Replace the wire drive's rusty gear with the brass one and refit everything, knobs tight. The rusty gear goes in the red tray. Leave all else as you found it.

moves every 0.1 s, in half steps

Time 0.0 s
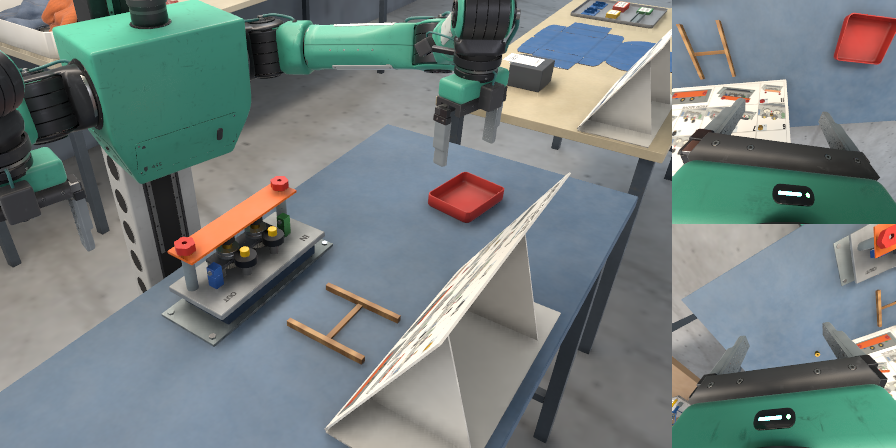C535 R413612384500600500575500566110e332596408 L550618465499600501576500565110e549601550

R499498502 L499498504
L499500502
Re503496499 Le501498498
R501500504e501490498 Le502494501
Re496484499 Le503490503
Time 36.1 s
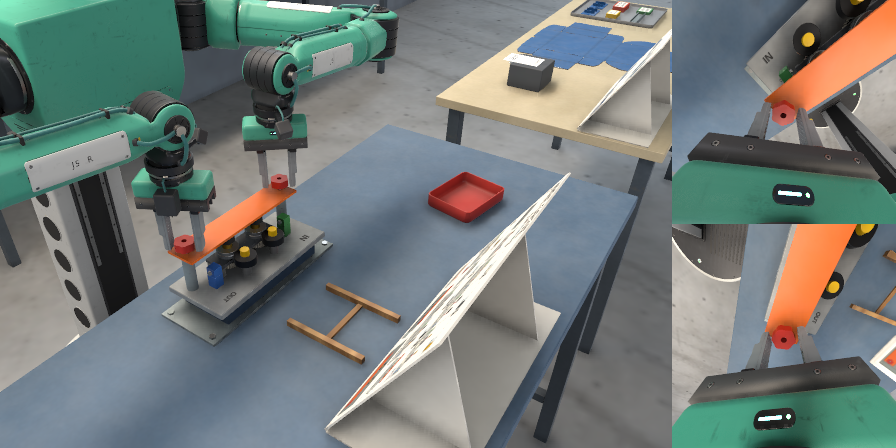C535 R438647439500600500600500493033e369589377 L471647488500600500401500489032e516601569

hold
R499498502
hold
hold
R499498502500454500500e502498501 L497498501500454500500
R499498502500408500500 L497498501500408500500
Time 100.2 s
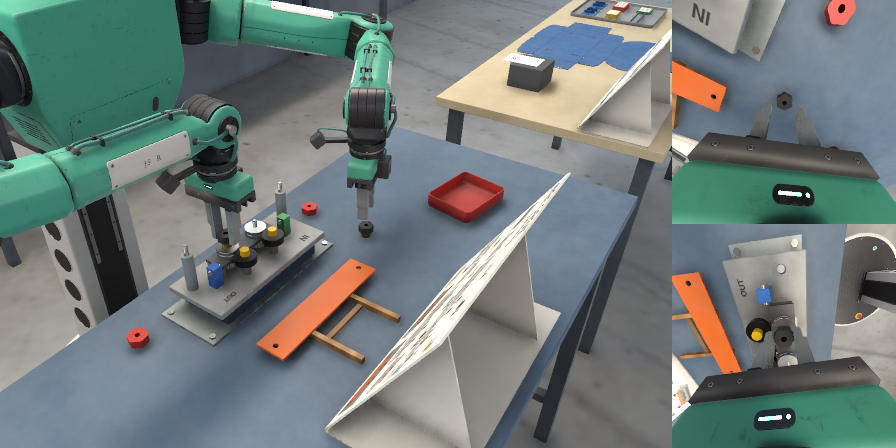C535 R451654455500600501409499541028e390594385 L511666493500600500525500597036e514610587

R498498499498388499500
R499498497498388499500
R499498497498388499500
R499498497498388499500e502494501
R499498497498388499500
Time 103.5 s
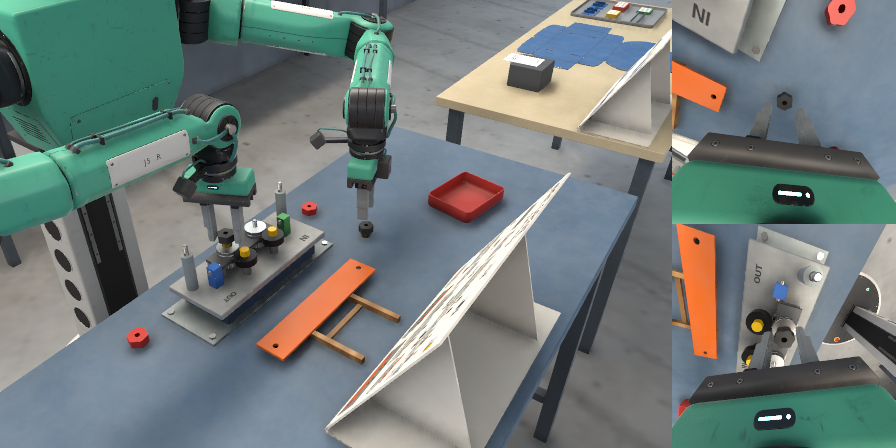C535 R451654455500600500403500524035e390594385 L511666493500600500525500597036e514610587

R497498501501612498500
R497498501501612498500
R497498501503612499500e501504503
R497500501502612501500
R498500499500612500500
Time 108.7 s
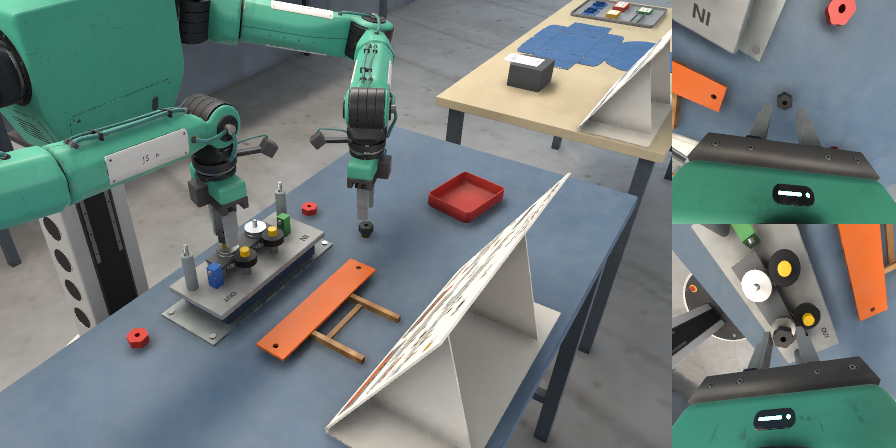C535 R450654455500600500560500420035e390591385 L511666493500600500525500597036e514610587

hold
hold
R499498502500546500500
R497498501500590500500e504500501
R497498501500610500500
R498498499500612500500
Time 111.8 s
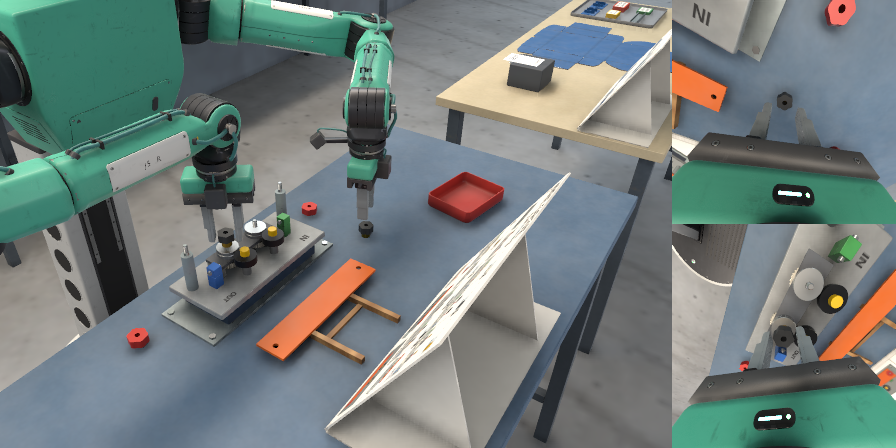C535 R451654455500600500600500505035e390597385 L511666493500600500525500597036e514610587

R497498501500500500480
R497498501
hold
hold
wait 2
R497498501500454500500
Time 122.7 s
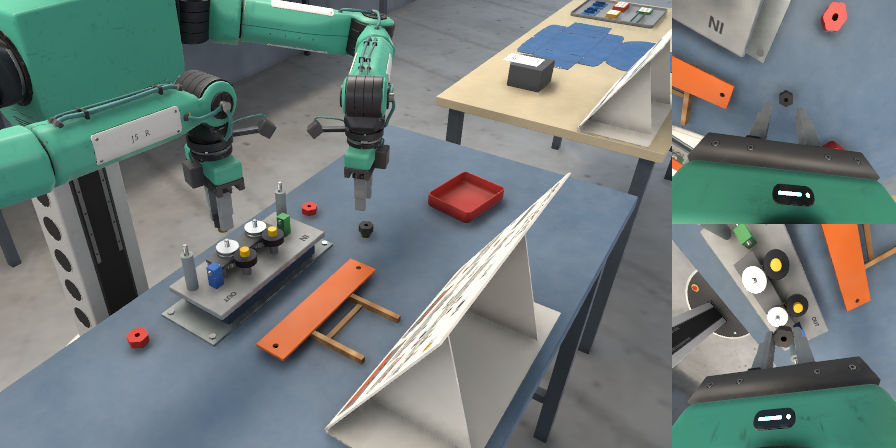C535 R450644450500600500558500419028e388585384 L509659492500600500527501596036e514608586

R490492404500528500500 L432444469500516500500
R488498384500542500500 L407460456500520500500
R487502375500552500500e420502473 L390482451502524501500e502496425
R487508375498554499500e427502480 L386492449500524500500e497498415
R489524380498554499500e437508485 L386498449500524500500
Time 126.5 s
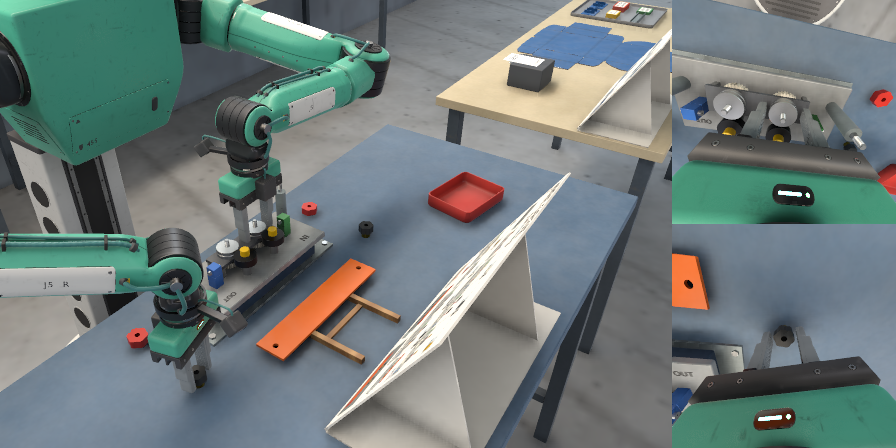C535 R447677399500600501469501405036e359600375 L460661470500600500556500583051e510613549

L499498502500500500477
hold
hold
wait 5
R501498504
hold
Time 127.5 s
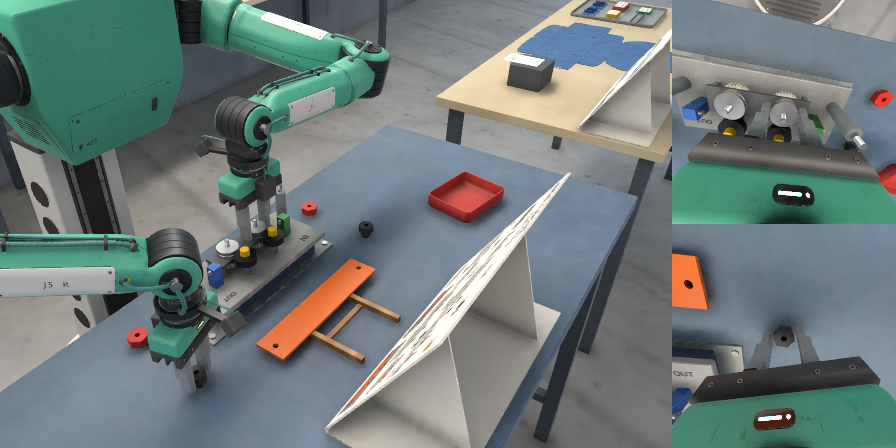C535 R447677399500600501469501405036e359600375 L460661470500600500556500583039e510613549

R501498504
hold
hold
L501486504
L499474504
L499464504
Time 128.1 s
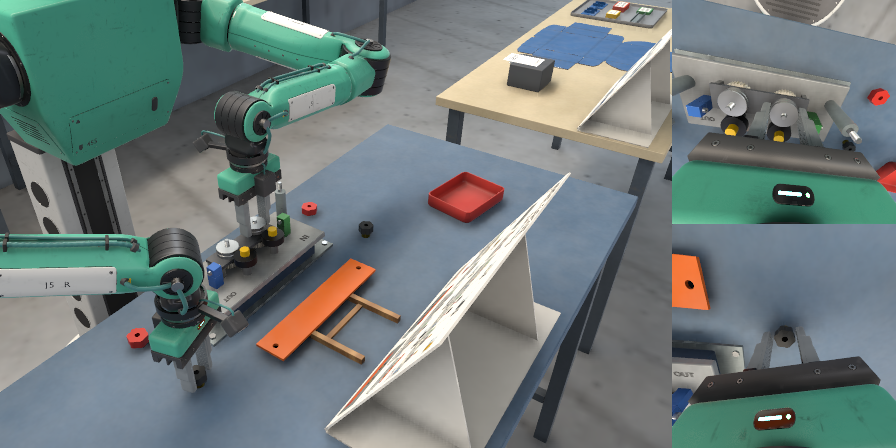C535 R447677399500600501469501405036e360600375 L460658470500600500556500583039e510612549

R499494504 L501460504
R499484504 L501450504
R501468504 L501440504
R503436511498502499500 L510436514498502499500
R501410523498506499514 L527444528500506500500
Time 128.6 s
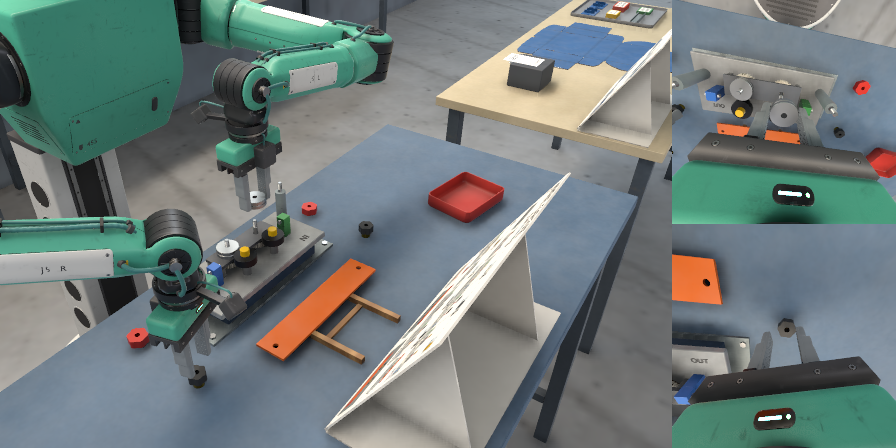C535 R447668400501600500468500405036e359598375 L462645471500600500557500582039e511605548

R503402556500512500500 L555464550500518500500
R506412589500516500500e534464505 L578486570500530500500e522486598
R510440615499518502500e556472508 L594500584500538500500e518490616
R511466630500520500500e571484515 L595506589500542500500
R510486634502520501500e580496520 L591528581501544498500
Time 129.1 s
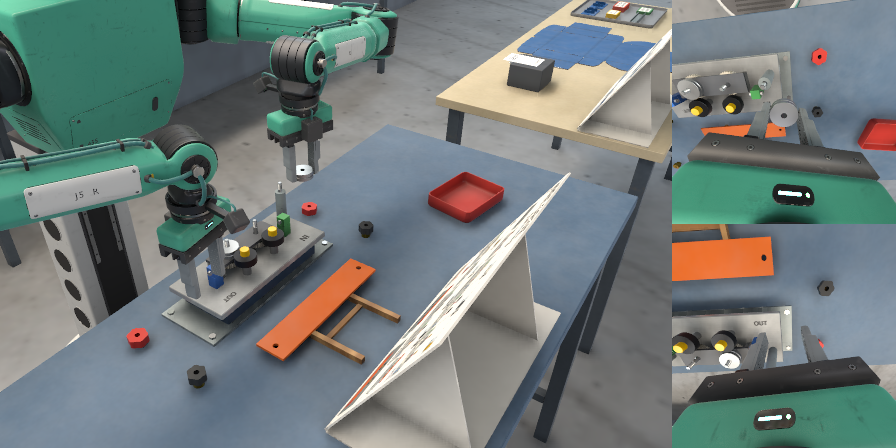C535 R449652427500600500453500412050e369590377 L484643490499600499579501561039e516602574

R509494632502520501500 L582554571501546498500
R507500625500516500500 L563586557503546499500
R506498609500512500500 L547604543501544498500
R502498577 L527612526501540498500
R500500544 L514606515501534498500e490534518
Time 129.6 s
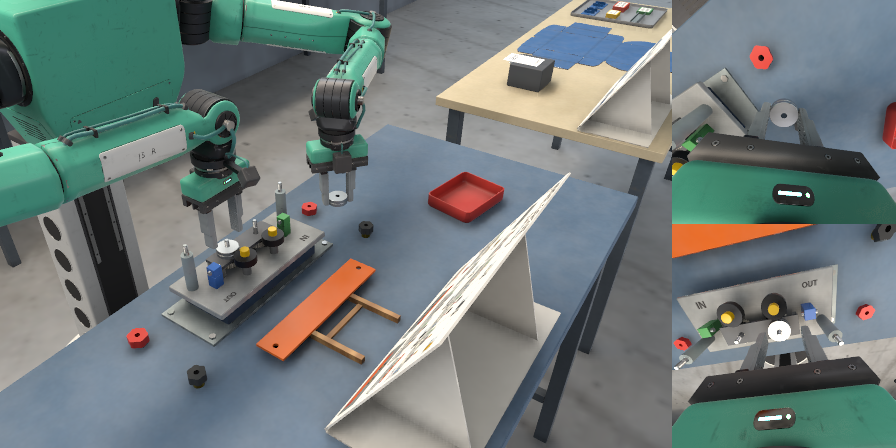C535 R451651453500600499444499417050e389590384 L498668502500600500597500526039e513611594

R499500521 L504584506501522498500
R497498509 L500556500500510500500
L498534499
R497498501 L498518499
L498506499
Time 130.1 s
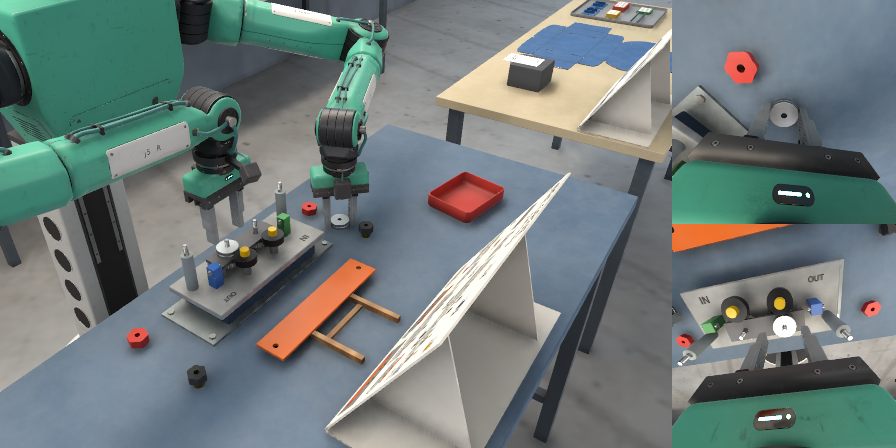C535 R451651455500600500444500417050e391590385 L498680503500600500598500519039e512616595

hold
hold
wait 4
R497500497
hold
hold
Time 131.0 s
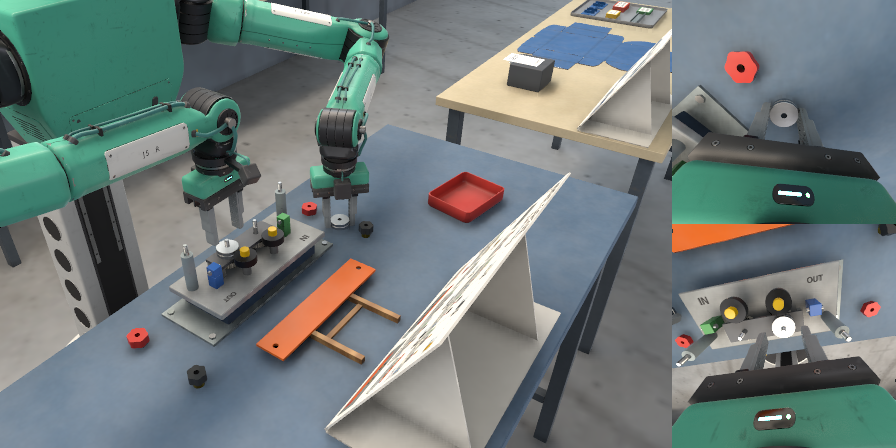C535 R451652455500600500444500417050e391591385 L498680503500600500598500519039e512616595

hold
L498498499
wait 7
R497500501 L497498501500500500514
R496508499 L497498501500500500511
R496518499501502498500
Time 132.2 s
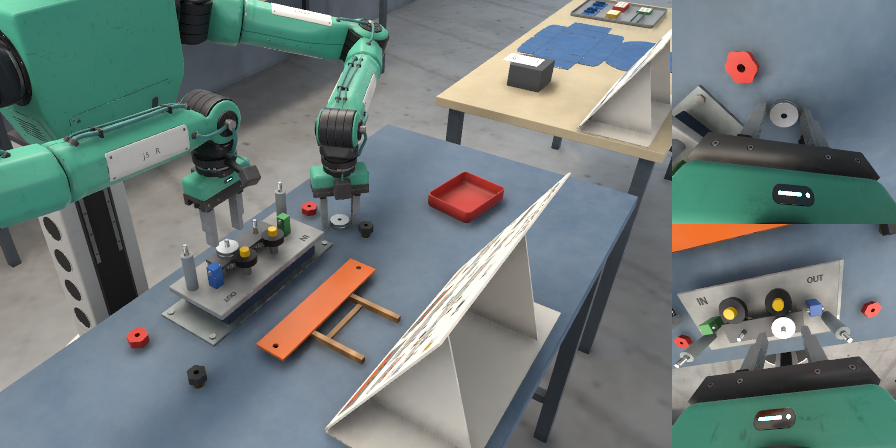C535 R450653455500600500444500417050e390591385 L498680503499600500598501519050e512616595

R496532499
R498540499
R498534499
R498522499
R497510501
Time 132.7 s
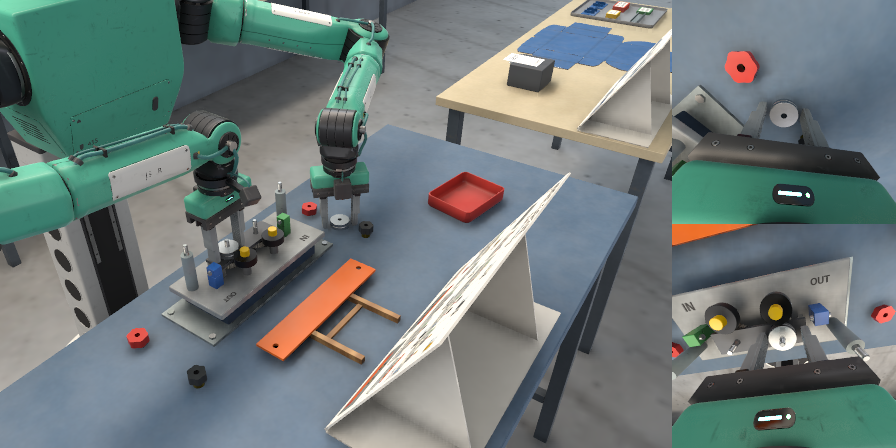C535 R450661455500600500443500418050e390596385 L498680503499600500598501519050e512616595

hold
hold
R498498499500500500477
hold
hold
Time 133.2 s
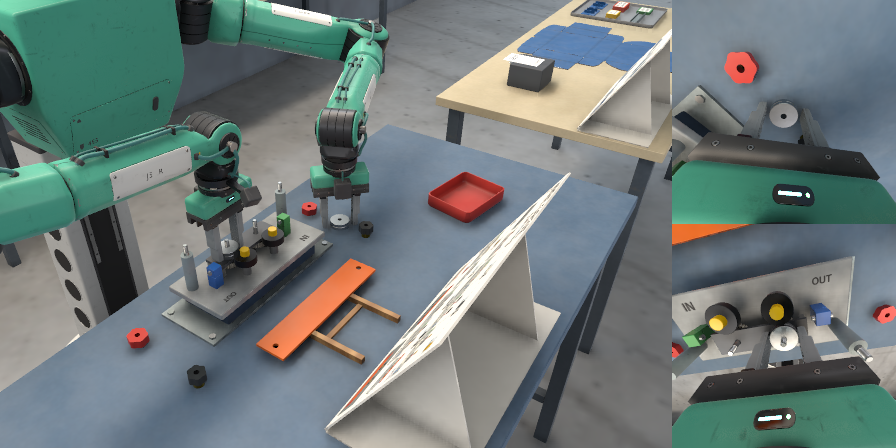C535 R450661455500600500443500418039e390596385 L498680503499600500598501519050e512616595

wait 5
L497498497
L495498496
hold
hold
L498498499
R497496497 L498496499
R497488497 L498486499
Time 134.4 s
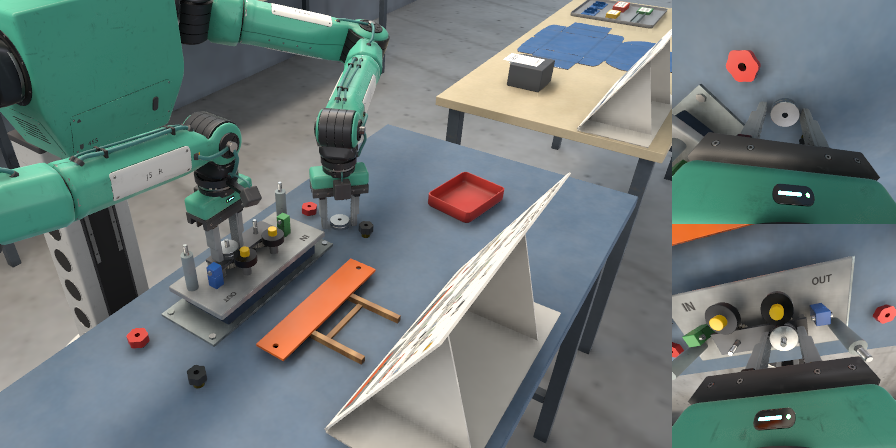C535 R450661455500600500443500418039e390596385 L498680502499600500598501519050e512616594

R497476497 L497470501
R497464497 L494442498499502497500
R497456497 L491414495500508500500
R496446499 L483392488500520500500
R495440496 L473382478500532500500
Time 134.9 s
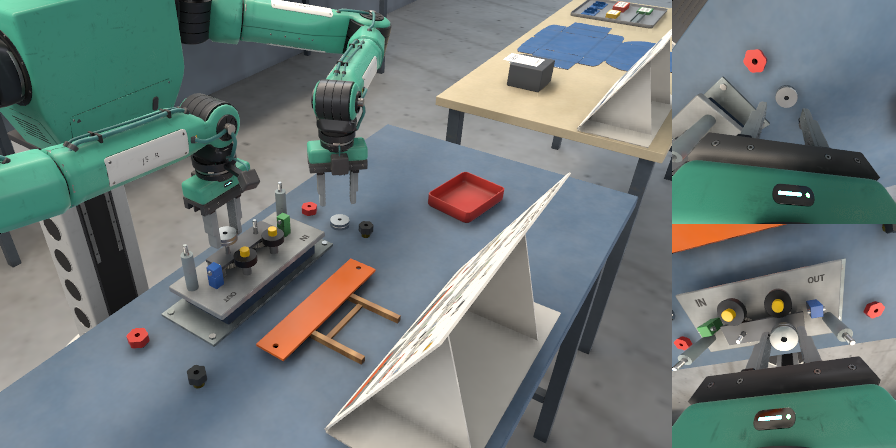C535 R450652455500600500443500418039e390592384 L497663501500600499599500512050e513609593

R491438484e485464493 L456388462500538500500e515450442
R484446465500506500500e465470484 L442402447502538501503
R472464432500518500500e437480475 L425428433503540499500
R461484401500530500500 L415452421501540498496
R453498383500540500500 L406478414500540500500
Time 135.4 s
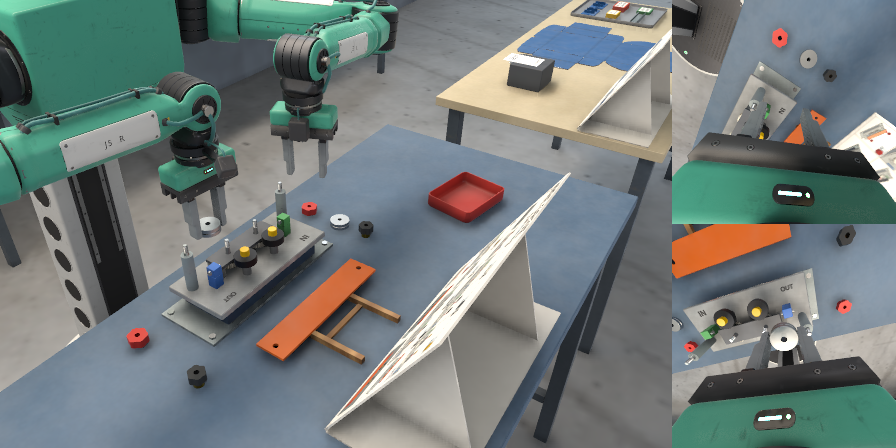C535 R446642441500600500434500425039e376586379 L481641487500600500597500477049e516599572

R452506379500546500500 L404490413500538500500
R455530388500546500500 L406504416500538500500
R461556401500546500500e416526487 L411512420500536500500
R471584423497546501500e441528493 L430534439499528502500
R479604442498546499500 L453552459497518501500e479524449
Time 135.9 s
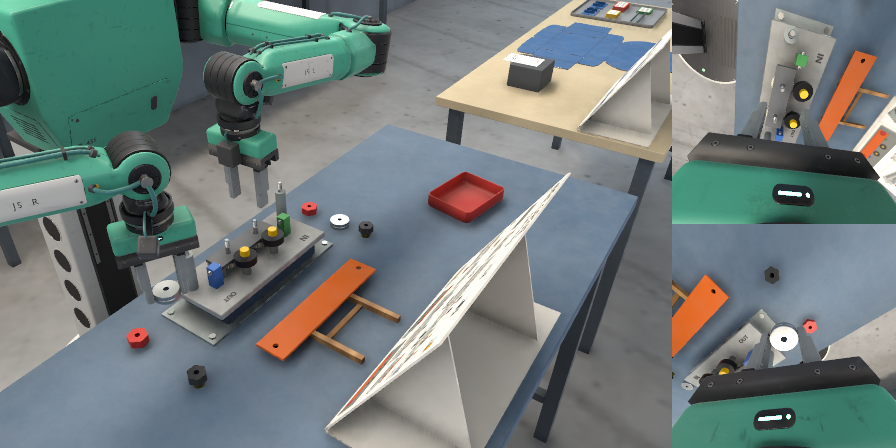C535 R435653413500600501409501459039e352591374 L458643465500600501585500447049e510600542

R487612468500542500500 L478550482e487528477
R493604483500534500500 L493530496498502499500e496516494
R496582494498522499500 L499518504
R498556499498510499500 L499510504
R499532502
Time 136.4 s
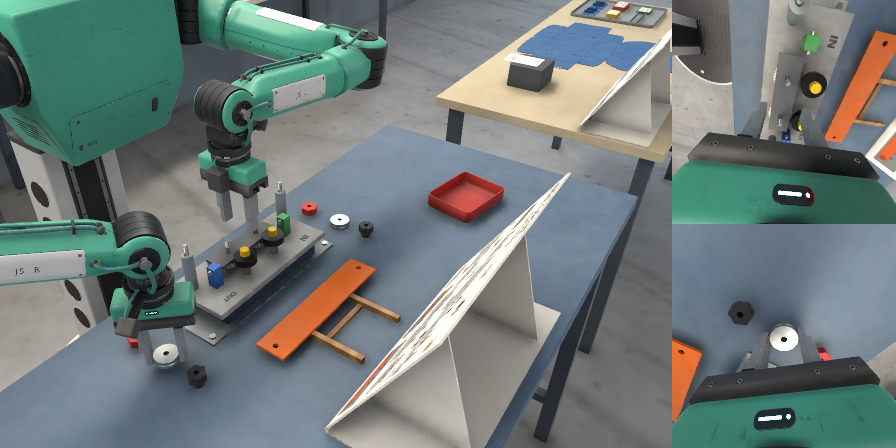C535 R433678408500600500401500484039e349601374 L455652462500600500583500444049e508604539

R499520504
hold
R499502502
hold
hold
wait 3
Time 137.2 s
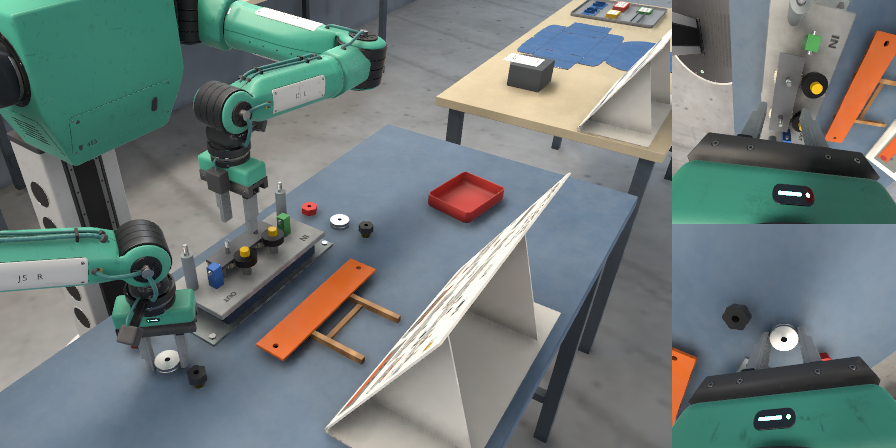C535 R433680408500600500401500484039e350602374 L455652462500600500583500444049e508605539

L503498505
hold
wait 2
R499498502
hold
hold
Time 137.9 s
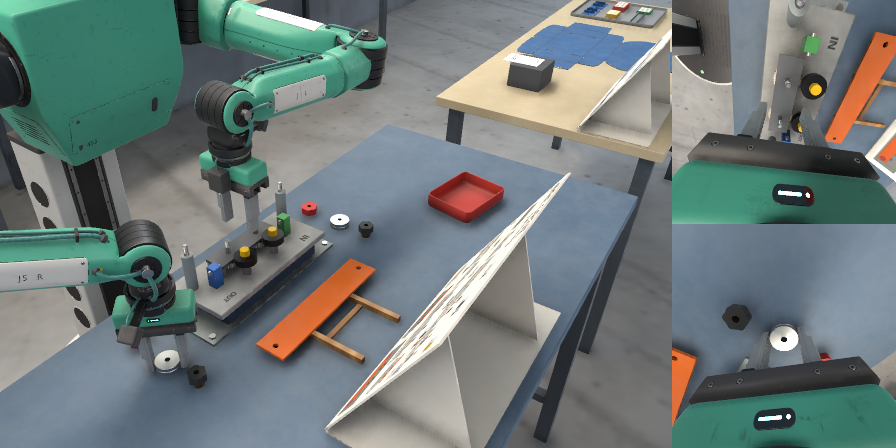C535 R433680408500600500401500484039e350602374 L455652463500600500583500444049e508605539

hold
R499498502500500500514 L501510504
R499498502500500500511 L501524504500502500500
L501542504
L499550502
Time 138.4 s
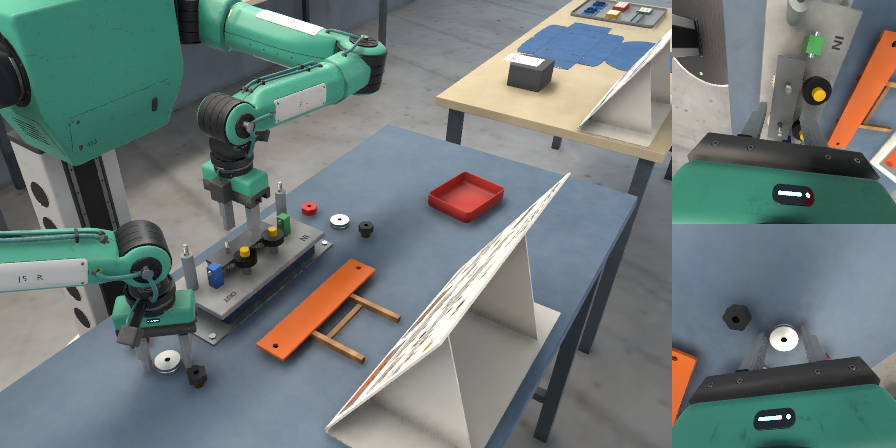C535 R433680408500600500401500484050e350602374 L456658463500600500582500443049e508607540

R499490504 L499542502
R501480504 L499528502
R501460504 L499512502
R499446504
R499450502 L499498504
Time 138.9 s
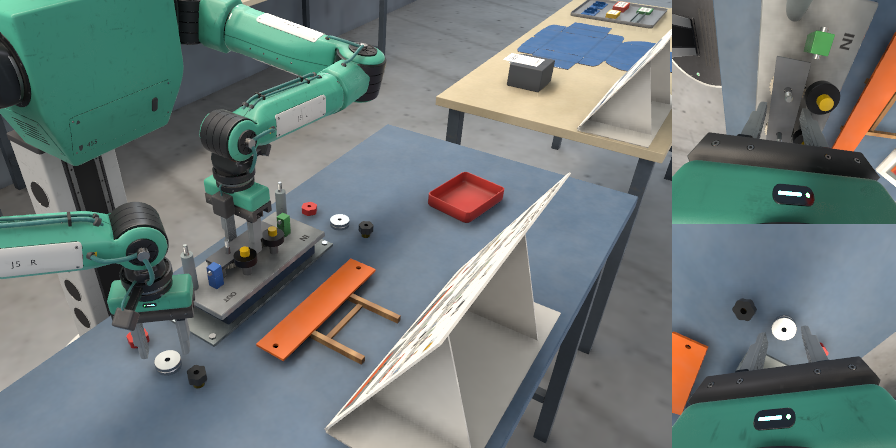C535 R433671408500600500401500484050e349599374 L456664463500600500582500443049e507611540

R499466502
R499482502
hold
hold
L499498502500500500476
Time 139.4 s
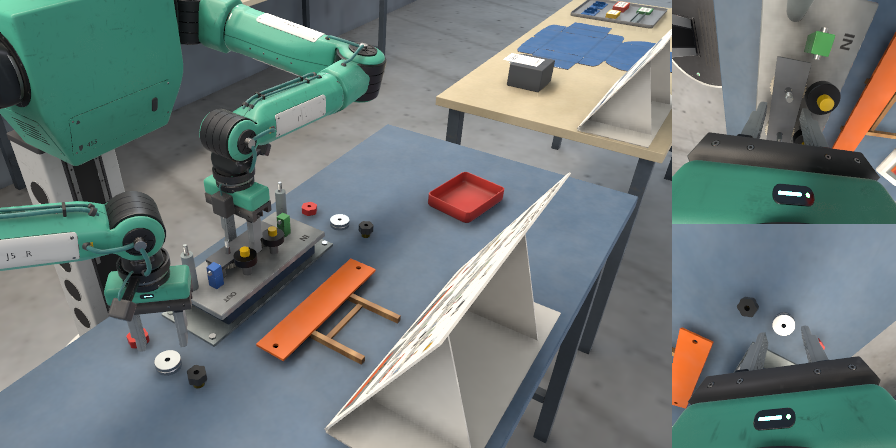C535 R433669408500600500401500484050e348598374 L455664463500600500582500443048e507611540

hold
hold
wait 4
R501498504
R502498507
hold
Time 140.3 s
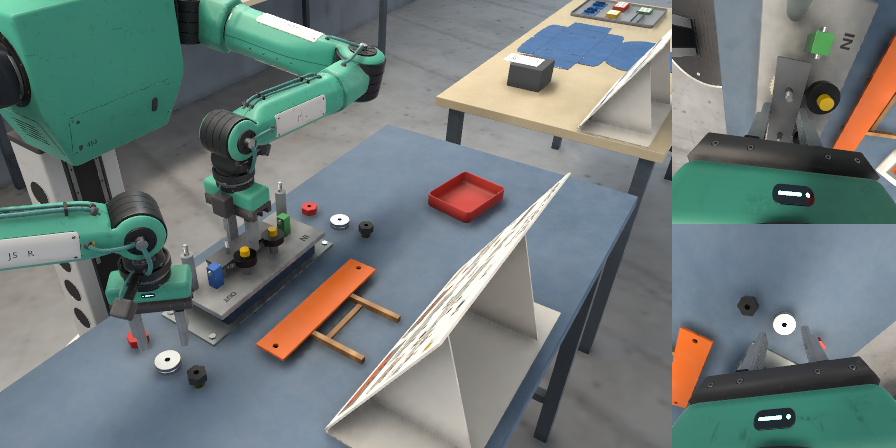C535 R434669408500600500401500484050e349598374 L455664463500600500582500443038e507611540

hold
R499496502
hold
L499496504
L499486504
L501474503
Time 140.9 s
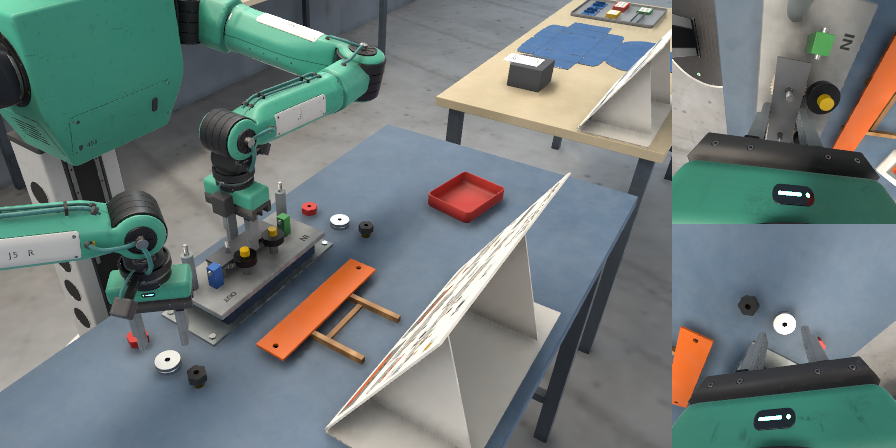C535 R434668408500600500401500484050e349598374 L455663463500600500582500443038e508611540

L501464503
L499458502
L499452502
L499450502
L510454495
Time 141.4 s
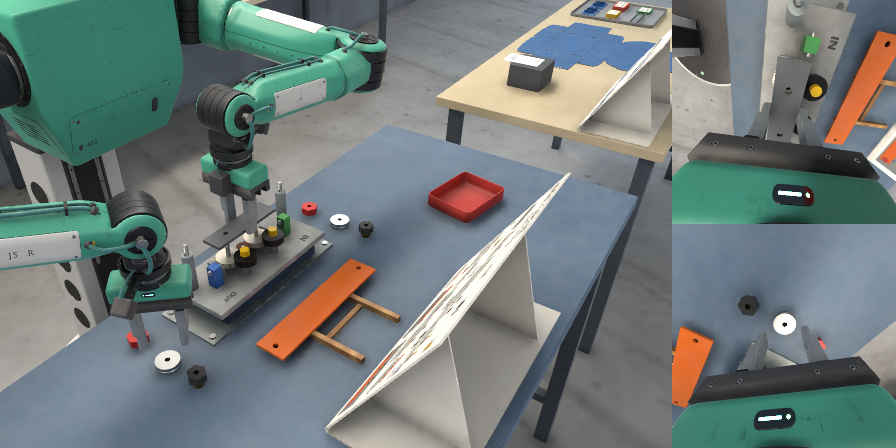C535 R434668408500600500401500484050e349598374 L456652463500600500582500443038e508605539

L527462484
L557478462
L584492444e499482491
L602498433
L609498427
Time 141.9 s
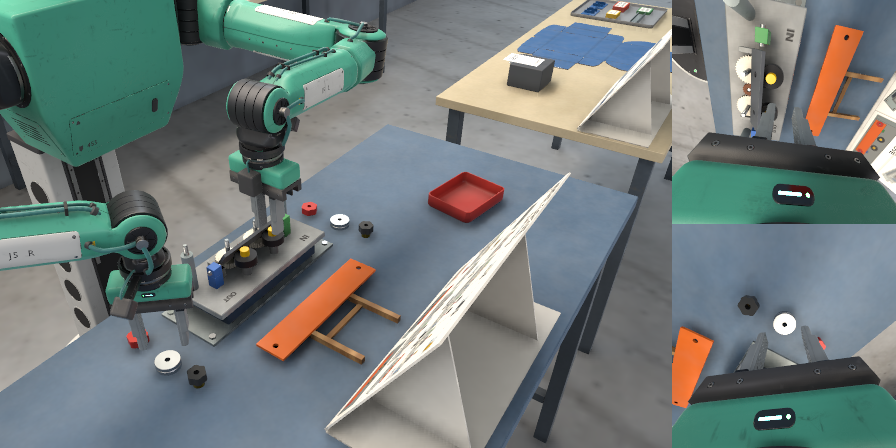C535 R434669408500600500401500484050e349598374 L472647451500600500582501443025e508600537

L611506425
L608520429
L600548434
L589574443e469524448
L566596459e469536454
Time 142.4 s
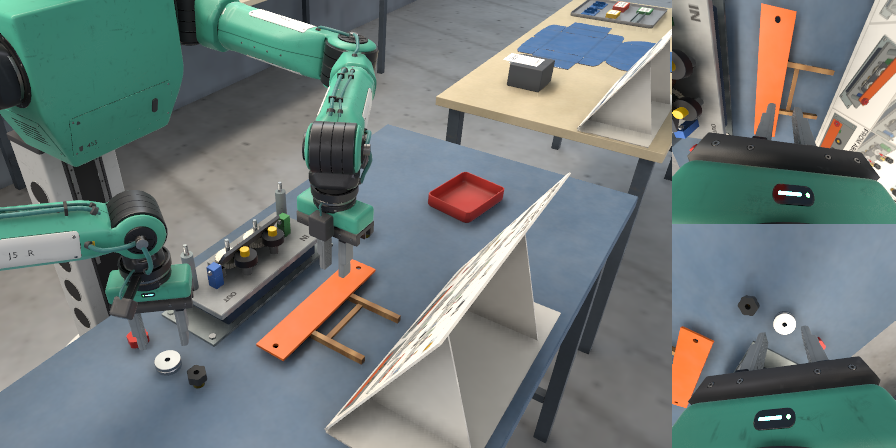C535 R434668408500600500401500484050e349598374 L499657432499600501582501443025e502603526

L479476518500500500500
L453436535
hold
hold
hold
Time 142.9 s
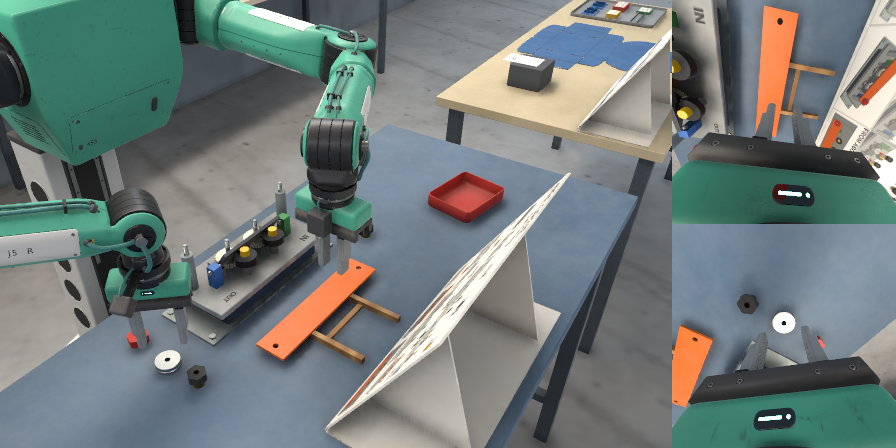C535 R433668408500600500401500484050e349598374 L496653434499600501582501443025e503602527

L494498506501500503500
L482494515504498506500
L468490525507498511500
L458488532511500516500
L449488538514500522500
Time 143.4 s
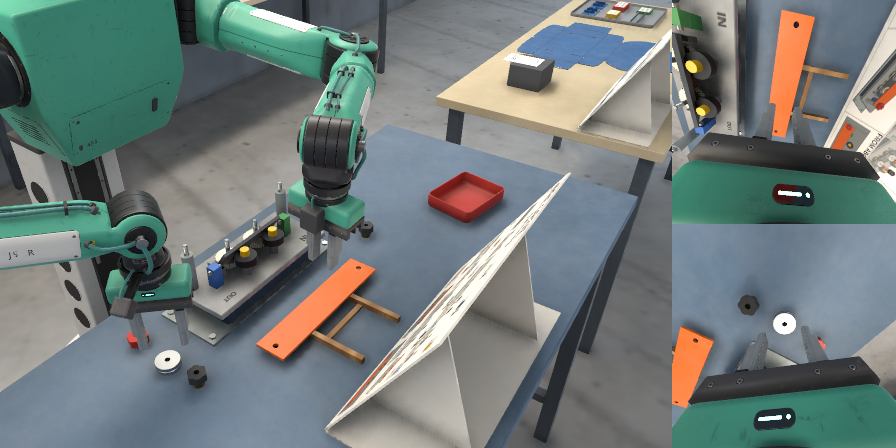C535 R434668408500600500401500484050e349598374 L491652438492599506582510444025e503603528

L442488542516500527500
L438490547518500527500e501512504
L435492548520500528500e503494503
L435496548518500527500e503500503
L439496545518500527500e503504509
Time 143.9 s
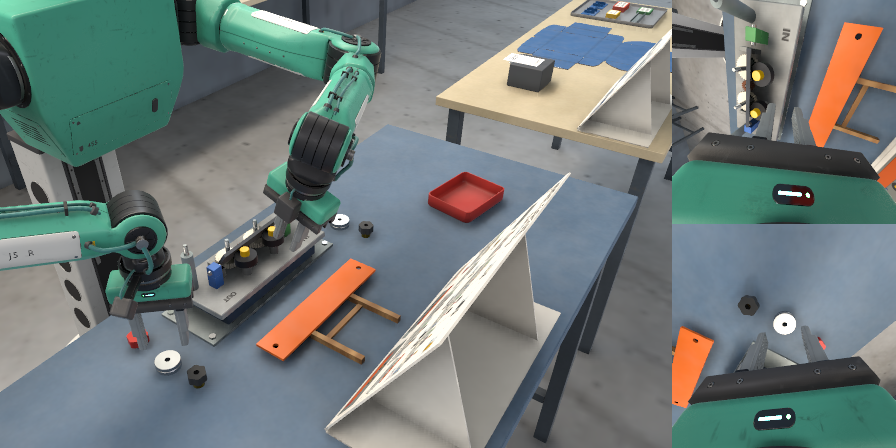C535 R434668408500600500401500484050e349598374 L475650449469593522577538448025e504605530

L444498540515500524500e504498508
L453500535515500520500e502502507
L466500527509500516500e499512502
L477500518507500511500e497514497
Le498506499
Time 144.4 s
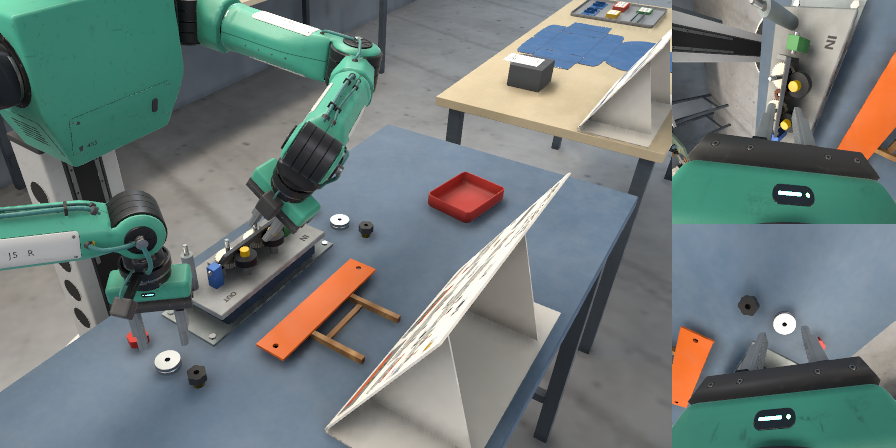C535 R434668408500600500401500484050e349598374 L464651457454583531569555453025e505606532

L496500505
L499500504
hold
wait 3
L492506506500498500500
L485514508
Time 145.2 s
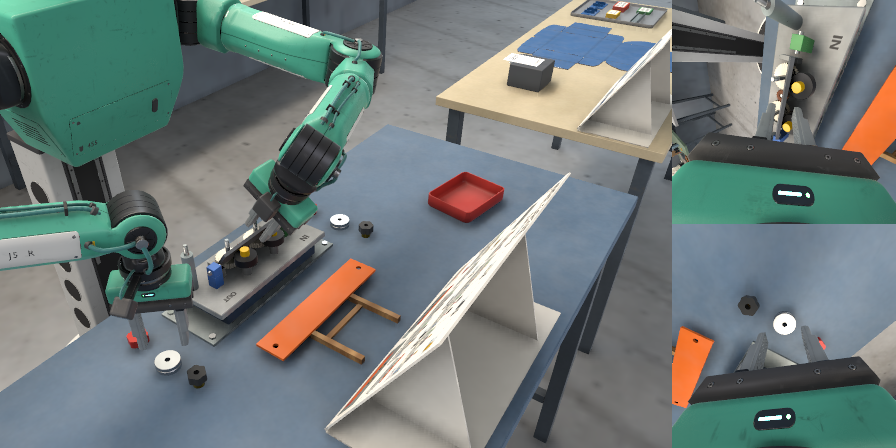C535 R434668408500600500401500484050e349598374 L463652457454583531569556454025e505607532

L482522511
L483524513
L485524512
L491518509
L496508507
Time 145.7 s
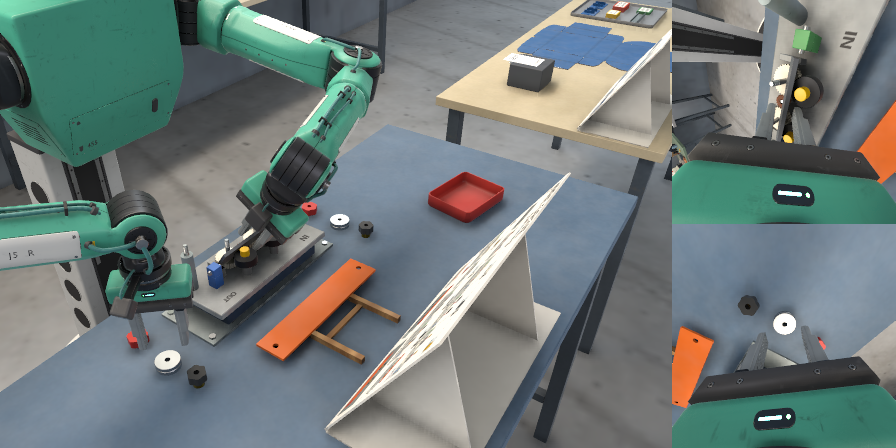C535 R434668408500600500401500484050e349598374 L459658460454583531569556454025e505611534

hold
L499498504
L499498502500500500475
hold
hold
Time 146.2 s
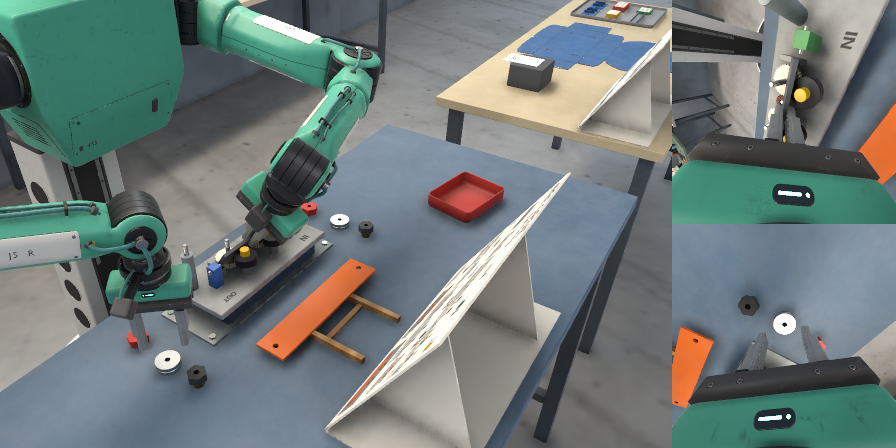C535 R434668408500600500401500484050e349598374 L459658460454583531569556454005e505611534

L499498504
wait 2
L502486501
L507472498
L513452492
L521440488498500499500e500464487
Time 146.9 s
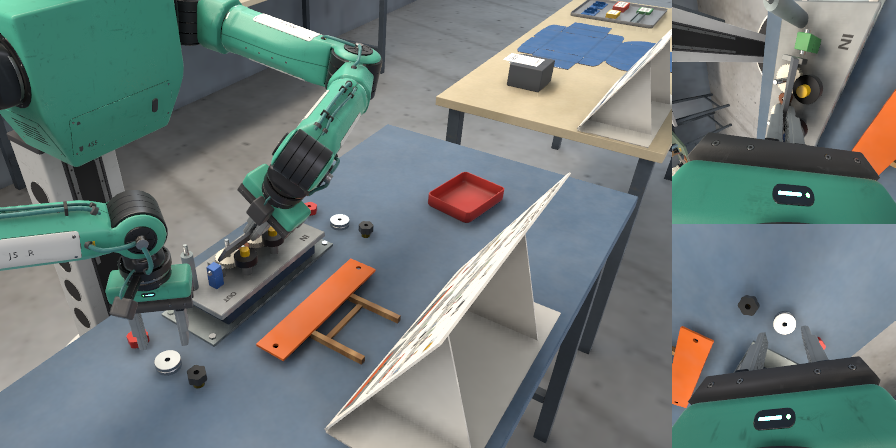C535 R434668408500600500401500484050e349598374 L461653458454583531569556454005e505608533

L542446474496500494500e497456482
L564464460493500489500
L580490449491500484500
L589508443487500481500
L592516440485500480500
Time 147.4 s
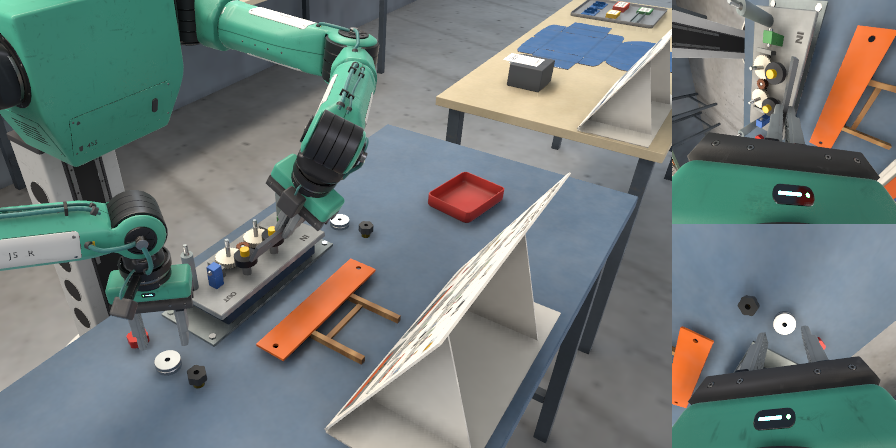C535 R434668408500600500401500484050e349598374 L478646447462589526574546451005e503600527

L592518440485502480500e473482453
L589530441487502481500e467486453
L583544447487500481500
L563568462491500484500
L539582477493500489500
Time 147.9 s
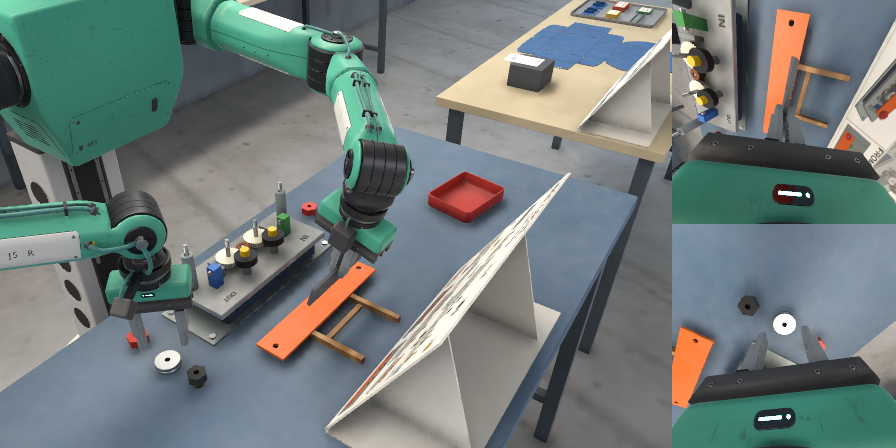C535 R434668408500600500401500484050e349598374 L499657432476596516579529446005e496599516

L518572491
L504550501
L501524504
hold
hold
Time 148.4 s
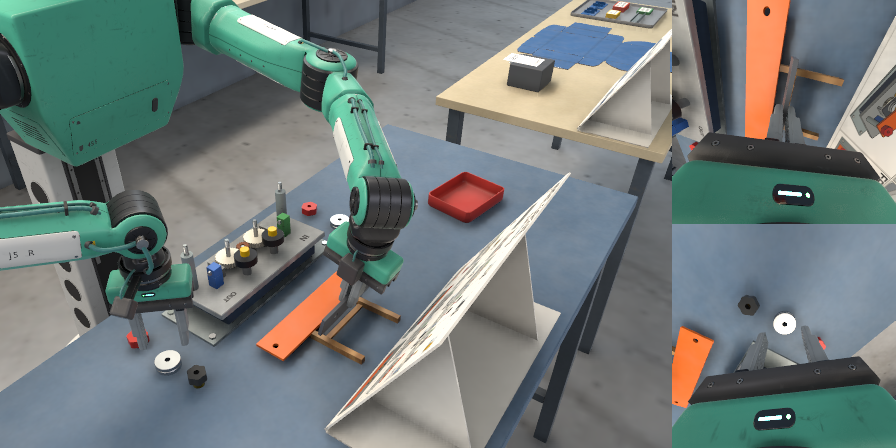C535 R434668408500600500401500484050e349598374 L502668431478596515580527446005e493605514

L497498503
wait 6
L499496504
hold
hold
L497506503
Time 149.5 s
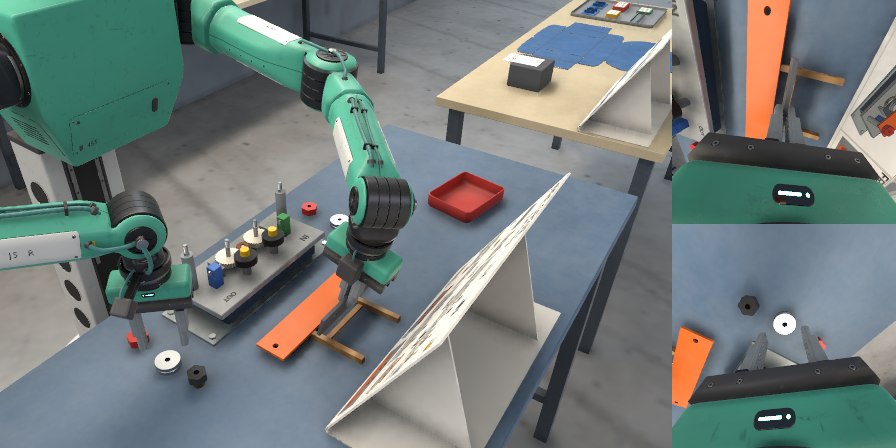C535 R434668408500600500401500484050e349598374 L502668431478596515580527446005e494605514

L496512501
L496514501
L497510501
L499506504
L499502504
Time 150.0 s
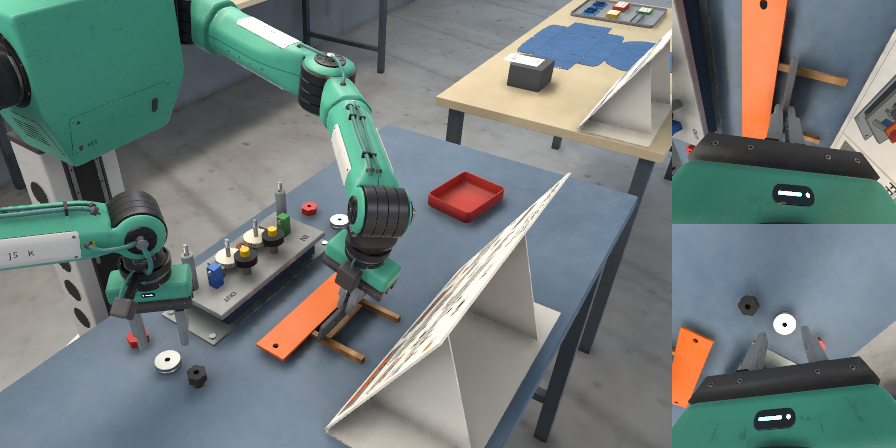C535 R434668408500600500401500484050e349598374 L501671430478596515580527446005e493607513

L499500504
L499500504500500500515
L499498504500500500508
hold
L504500499499500497506
